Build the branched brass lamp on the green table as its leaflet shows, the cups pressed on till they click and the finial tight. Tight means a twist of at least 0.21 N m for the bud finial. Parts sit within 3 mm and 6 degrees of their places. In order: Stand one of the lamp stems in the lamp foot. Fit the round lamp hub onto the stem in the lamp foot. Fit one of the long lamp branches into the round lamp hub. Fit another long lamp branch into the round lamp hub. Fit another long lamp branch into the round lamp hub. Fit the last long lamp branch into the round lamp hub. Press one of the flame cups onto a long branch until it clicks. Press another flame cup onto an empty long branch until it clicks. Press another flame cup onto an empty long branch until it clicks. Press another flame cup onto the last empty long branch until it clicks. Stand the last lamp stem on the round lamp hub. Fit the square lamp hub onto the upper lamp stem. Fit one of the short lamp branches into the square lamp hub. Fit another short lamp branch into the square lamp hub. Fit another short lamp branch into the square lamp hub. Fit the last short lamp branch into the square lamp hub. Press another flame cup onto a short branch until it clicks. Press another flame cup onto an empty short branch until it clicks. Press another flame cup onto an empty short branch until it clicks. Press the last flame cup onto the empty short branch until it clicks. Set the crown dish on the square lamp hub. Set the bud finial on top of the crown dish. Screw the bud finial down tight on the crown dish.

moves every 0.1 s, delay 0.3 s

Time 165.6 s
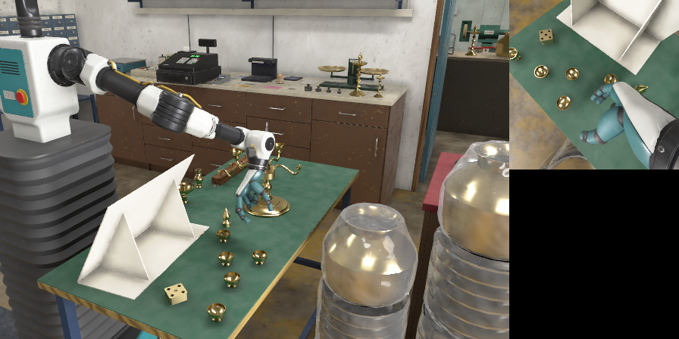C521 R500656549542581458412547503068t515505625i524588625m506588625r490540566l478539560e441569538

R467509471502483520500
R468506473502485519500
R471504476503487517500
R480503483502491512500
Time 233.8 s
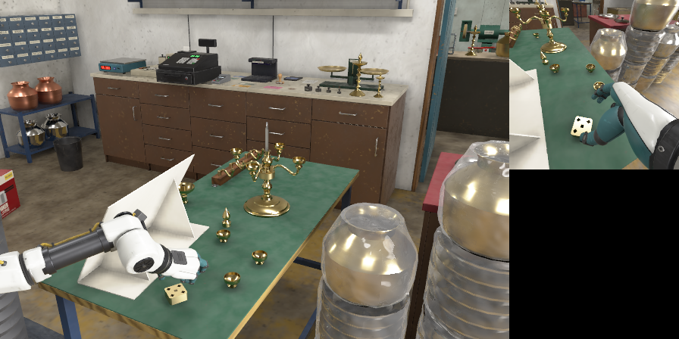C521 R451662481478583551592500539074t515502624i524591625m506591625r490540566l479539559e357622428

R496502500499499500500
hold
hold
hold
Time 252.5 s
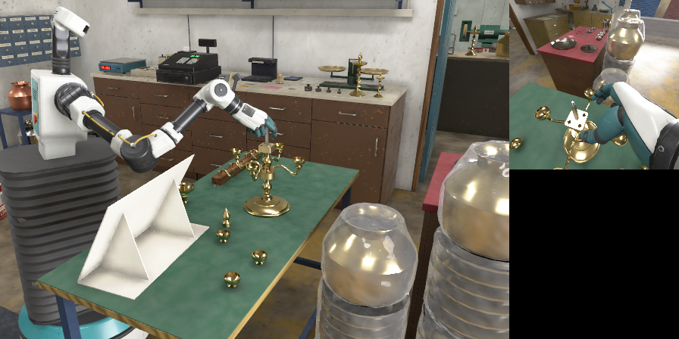C521 R505608610524584549589501455067t515506625i524588625m507588625r490540566l478539560e404611569

Ri499495501
Rt500516500i500495501m499495502r500499497l500499497
Rt500509499i500493500m500493500r500499497l500499498
Rt500505500i500493500m500493500r500498497
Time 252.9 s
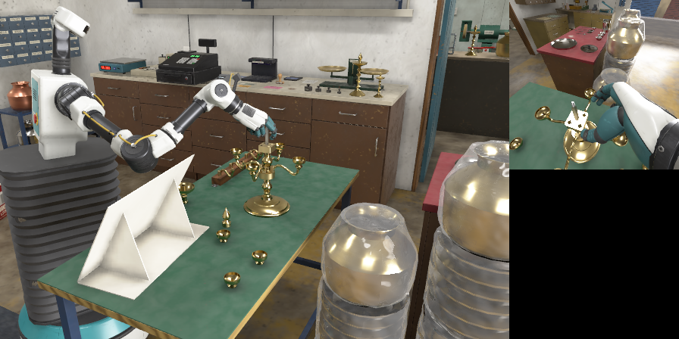C521 R505608610524584549589501455051t516516625i522582626m504583626r490540562l479539556e404612570

Ri500493500m500493499r500499498
Ri500493500m500493499
Ri500493500m500493499
Ri499493499m500493499
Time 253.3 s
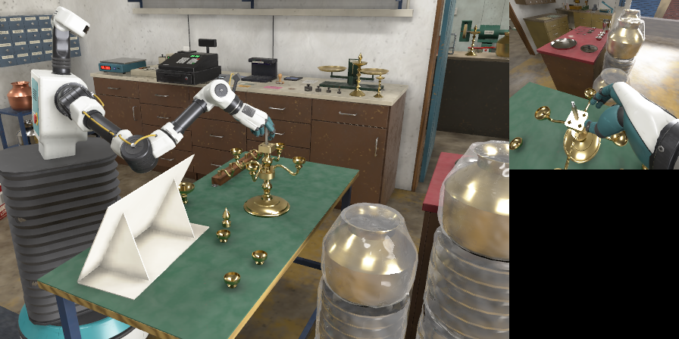C521 R505608610524584549589501455034t516528624i522576626m504577627r490538560l479538554e404612570

Ri499494499m500494499
Rm500495499
hold
R494499497
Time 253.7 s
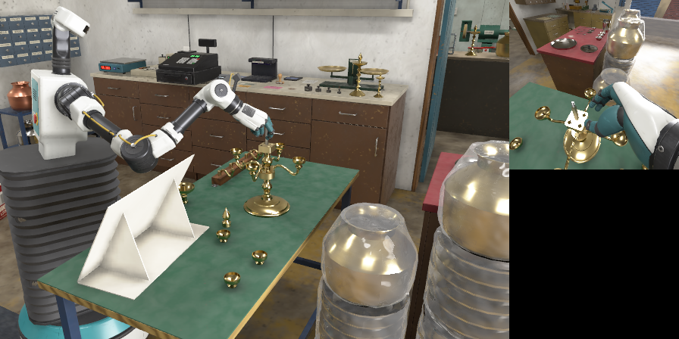C521 R505608610524584549589501455025t516528625i521567626m504568626r490538559l479538554e404612570

R488496501
R479492507
R470487513
R464484519499501500500
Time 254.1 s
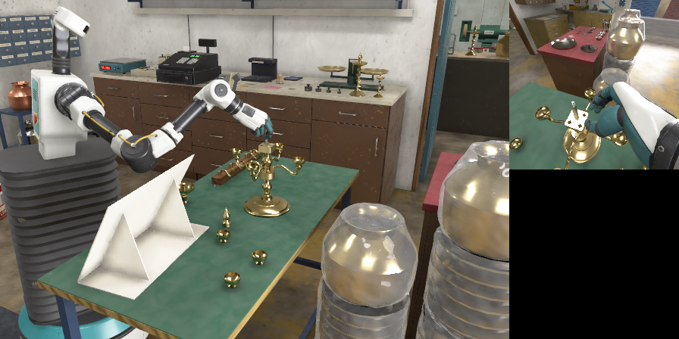C521 R505608610524584549589501455020t516529625i521564625m504564625r490538559l479538554e404611569

R461486524
R460489530
R463494533501500499500
R466499536501498500500
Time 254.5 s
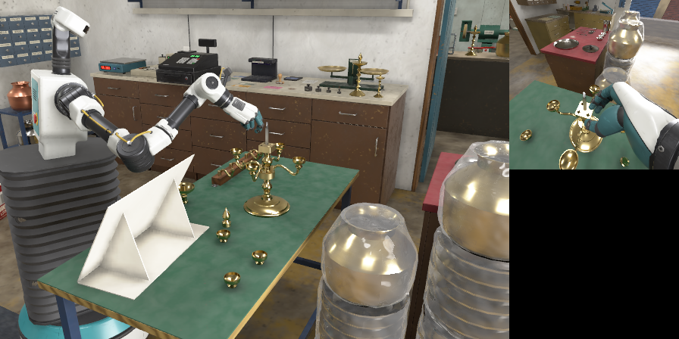C521 R496603617524584548589501455020t516529625i521564625m504564625r490538559l479538554e403610567

R472506537499491501500
R479511538496484502500
R485516537494480502500
R489519536494478502500
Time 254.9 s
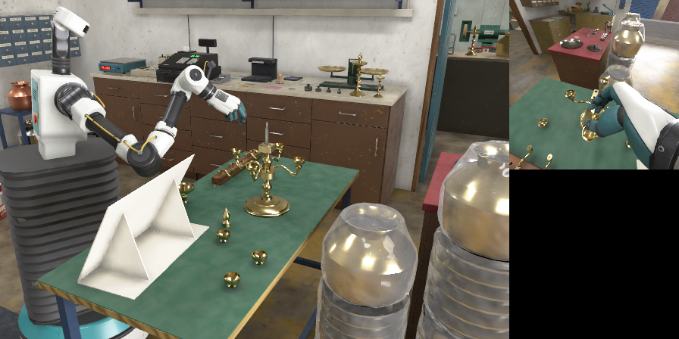C521 R481600633524584548589500455020t516529625i521564625m504564625r490538559l479538554e407621581

R492523534494478501500
R495525533494478500500
R497527532494479500500
R498528533494478499500
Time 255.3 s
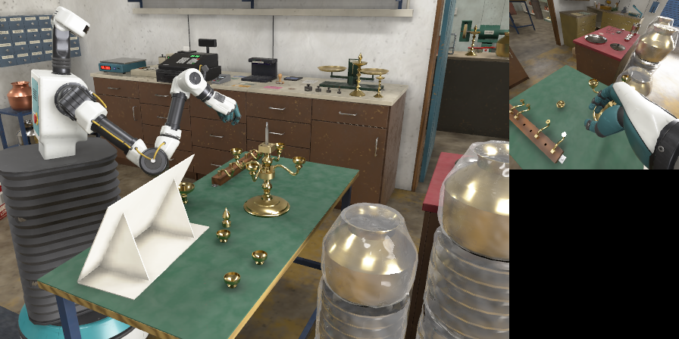C521 R475607649509588546598501481020t516529625i521564625m504564625r490538559l479538554e408631601

R499529533494478498500
R499528531494479498500
R499527531494479498500
R498527531494479497500
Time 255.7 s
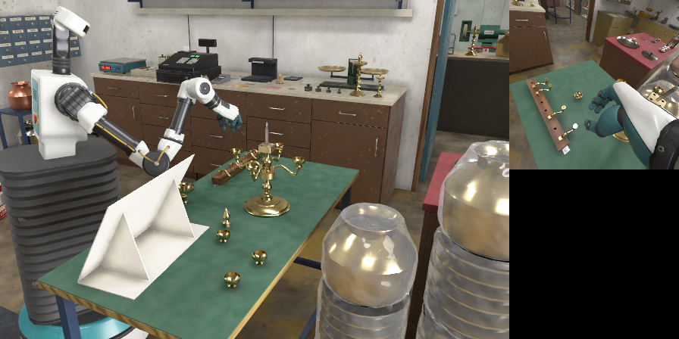C521 R473621666493593537598500518020t516529625i521564625m504564625r490538559l479538554e405638619

R498527530495480496500
R498527530495480496500
R498527529495480496500
R498526529496480496500
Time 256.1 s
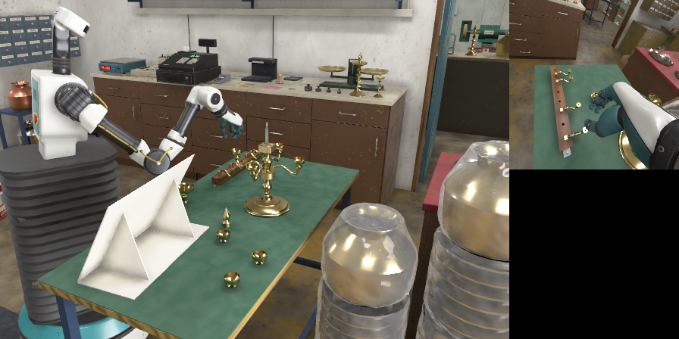C521 R474631677487596526590501544020t516529625i521564625m504564625r490538559l479538554e403639629

R498528529496480495500
R498530527496480494500
R498530521497481495500
R497528514498483495500
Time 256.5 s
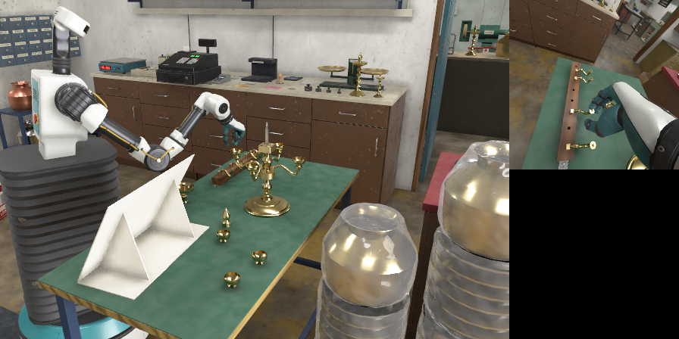C521 R474645691485598513570501571020t516529625i521564625m504564625r490538559l479538554e399639641

R497523507499489496500
R496518503499494498500
R497509500
R498502500500499499500
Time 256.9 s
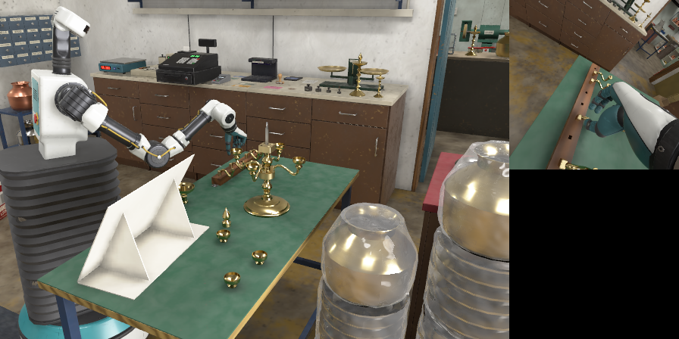C521 R474656699489599506551500586020t516529625i521564625m504564625r490538559l479538554e398638645

hold
hold
R497509499500500501500
R497519499500501502500
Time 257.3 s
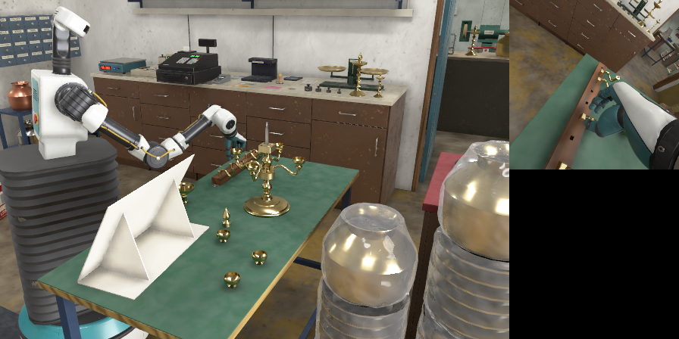C521 R474661700491600505545500589020t516529625i521564625m504564625r490538559l479538554e397639645

R496522499
R496516500
R496509500
hold
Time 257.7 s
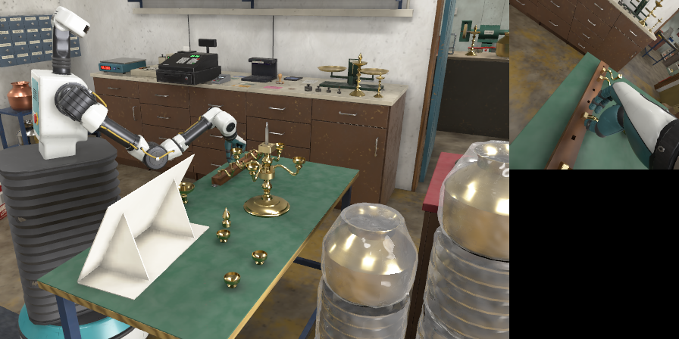C521 R473665700490599505546501589020t516529625i521564625m504564625r490538559l479538554e396640645

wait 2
Rt500509500i501496500
hold
Rt500509499i501496500
Rt500505499i500496500
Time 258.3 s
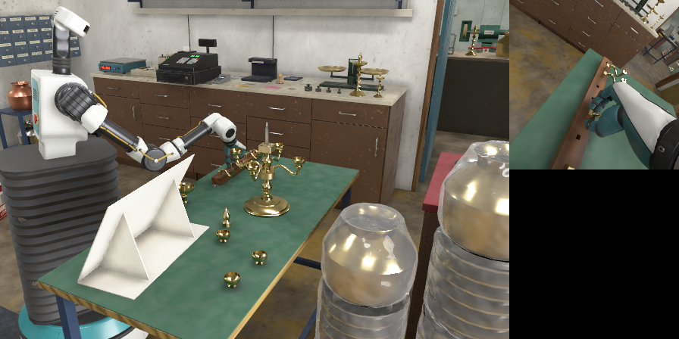C521 R473670700489599505546501589020t516529625i521564625m504564625r490538559l479538554e395641644

Rt500508498
Rt501512497
R498500500t501516495i499495499
Rt501517495
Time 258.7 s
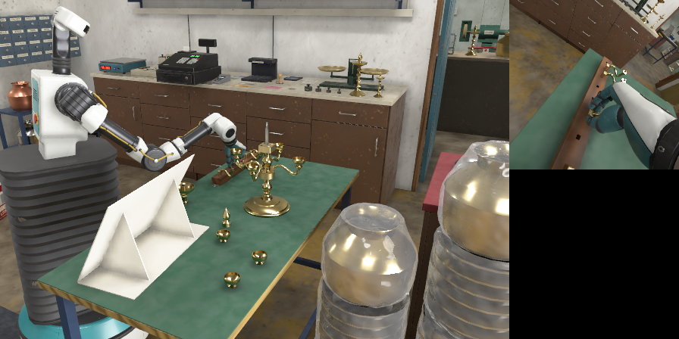C521 R473670700489599505546501589012t516536625i522562626m504564625r490538559l479538554e395641644

hold
hold
hold
Rt500500499m500496500
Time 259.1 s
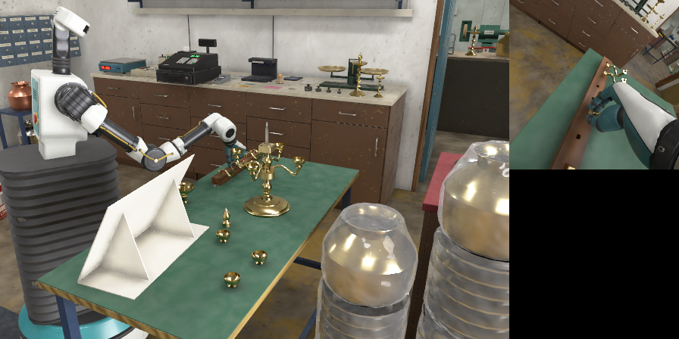C521 R473670700489599505546501589010t516539625i522563627m504564625r490538559l479538554e395641644

hold
Rt501498499m500496500
Rt501502499m500496501
Rt501507498m500496500
Rt502513497m500495500
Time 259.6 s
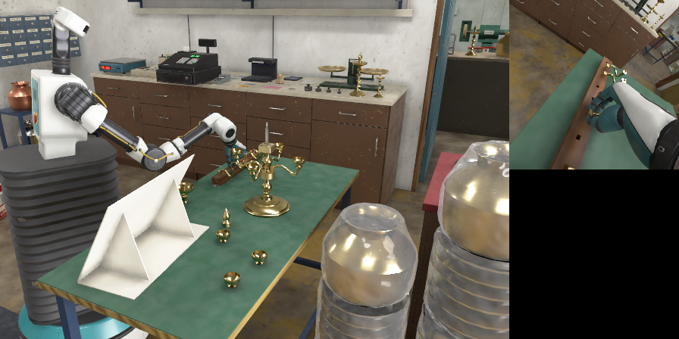C521 R473670700489599505546501589010t516535625i521561627m504560625r490538559l479538554e395641644

Rt501515496
hold
Rt500504500m501497499
Rt500504500m502495498
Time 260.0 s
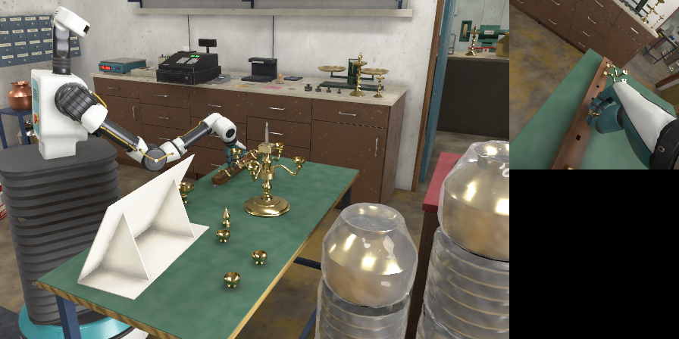C521 R473670700489599505546501589007t516537625i521561627m503556626r490538559l479538554e395641644

Rt500506499m502493497
Rt500509497m501493496
R498498499t499508497m500493496
R498492499t498507498m499493496
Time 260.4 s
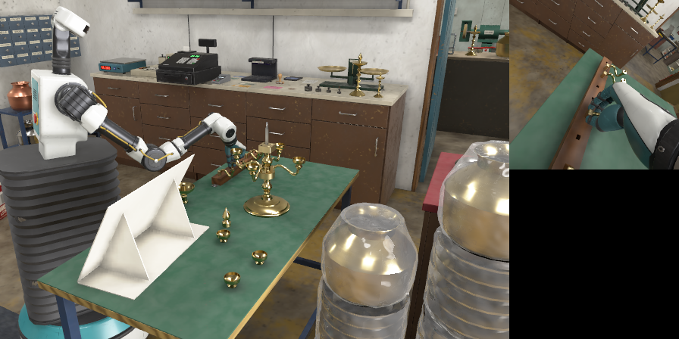C521 R473670700489599505546501589007t516536626i521561627m505555626r490538559l479538554e395641644

R498485500
R498480500
R498481500
R498488499
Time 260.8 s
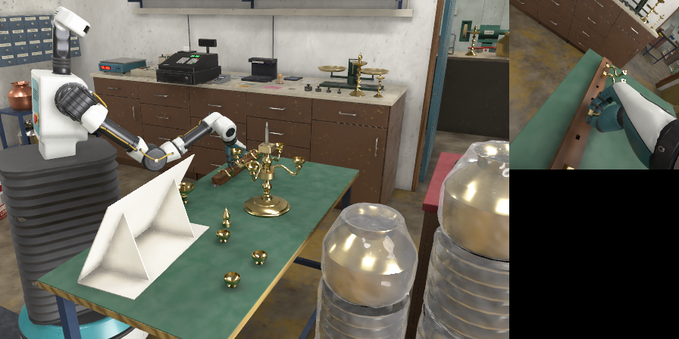C521 R473668700489599505546501589007t516536626i521561627m504554625r490538559l479538554e395641644

hold
hold
R498499500
R498498499
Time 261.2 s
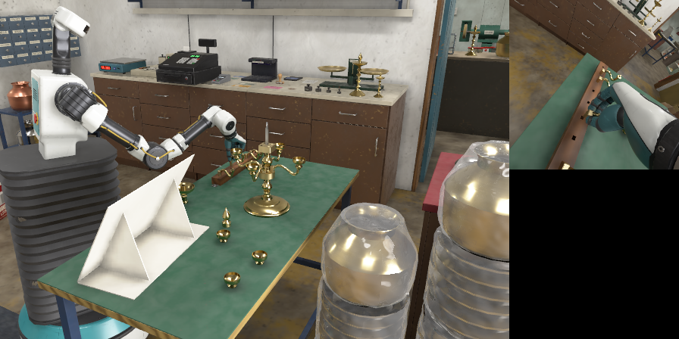C521 R473662700489599505546501589006t515535626i521560626m504553624r490538559l479538554e397640645

R497491491500502500500
R497483482500504500500
R496474471500505500500
R495467463500507501500
R496462459500508501500
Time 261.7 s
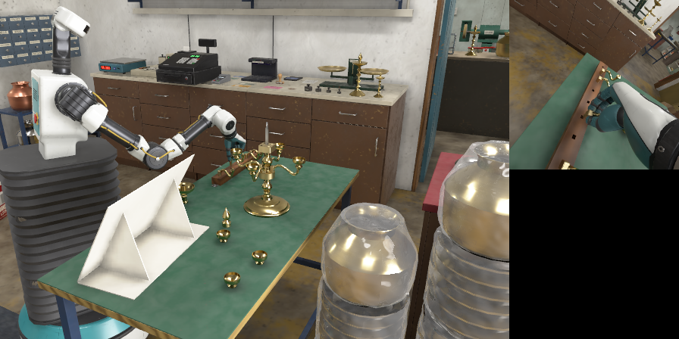C521 R473660697490599505548501588006t515535626i521560626m504553624r490538559l479538554e397640643

R496461457500508501500
R496461456499508501500
R496461456499508502500
R497462455500509502500
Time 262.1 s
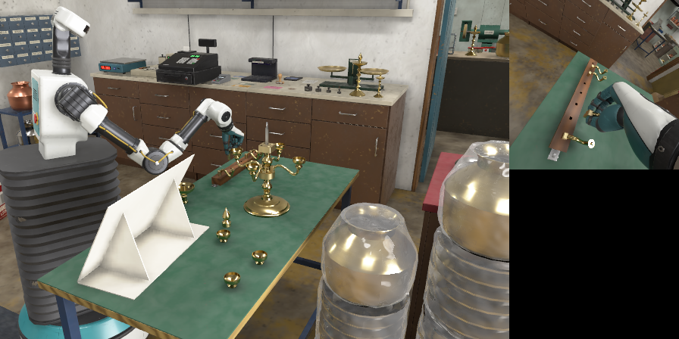C521 R471648684490599506555501583006t515535626i521560626m504553624r490538559l479538554e400641633

R500464452500509501500
R502467449500509501500
R504470448500508501500
R507475447500508501500
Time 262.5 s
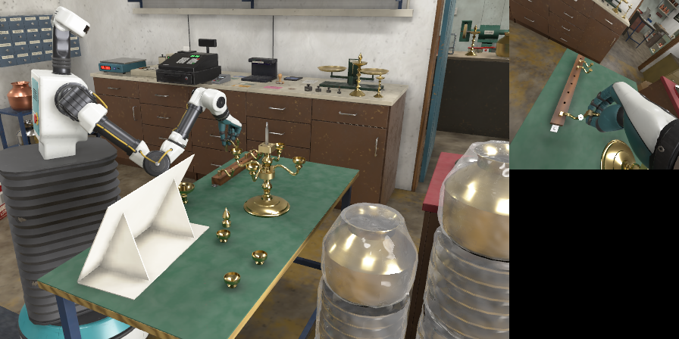C521 R470632666489599506565503576006t515535626i521560626m504553624r490538559l479538554e406637615

R509478446500509501500
R510482445500509500500
R512485445500508500500
R514489443500508500500
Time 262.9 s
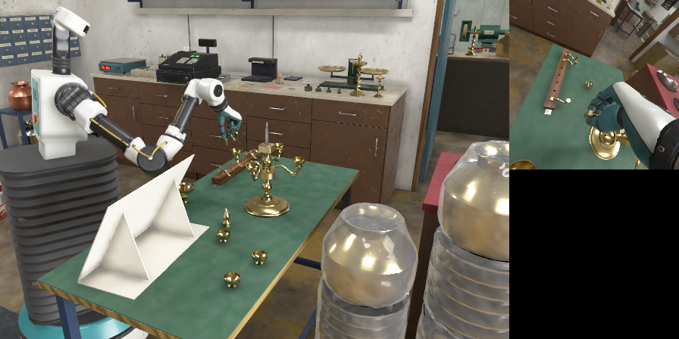C521 R472620645488599507574504568006t515535626i521560626m504553624r490538559l479538554e409624589

R515492443500509500500
R516493443499509500500
R517494445500508501500
R520493448500508500500
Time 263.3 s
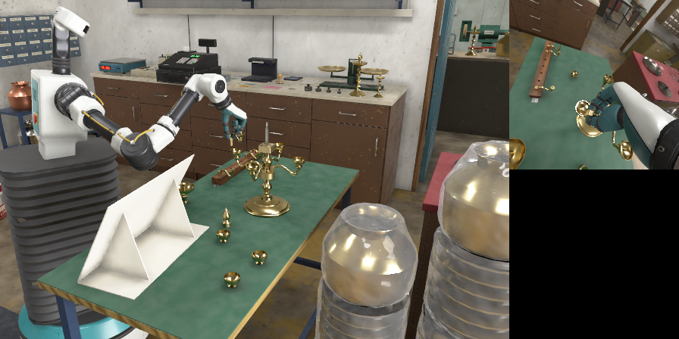C521 R478614623487599509581505558006t515535626i521560626m504553624r490538559l479538554e404607567

R523492454500508499500
R526492471500507500500
R527492490500507500500
R526492518499506500500
